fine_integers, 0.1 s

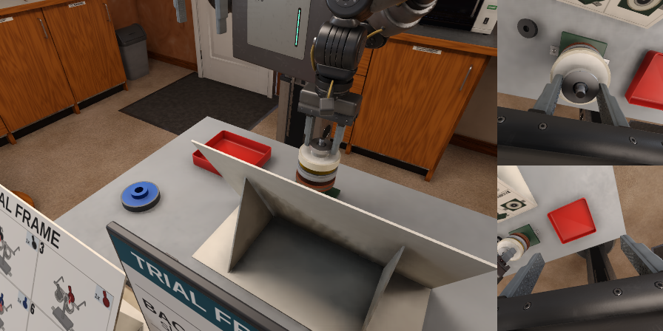R 455 42 370, 0 0 -100, 0 -100 0, 110. L 392 329 161, 0 0 -100, 16 -99 0, 49. Camera 921 572 553, -59 -50 -63, -65 76 1
45502,4211,37023,31413,2,-5,11000,39219,32881,16083,31306,2514,-8,4924

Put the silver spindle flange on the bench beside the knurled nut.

45495,4213,37027,31414,-1,-5,11000,39234,32901,16663,31299,2518,-3,3928
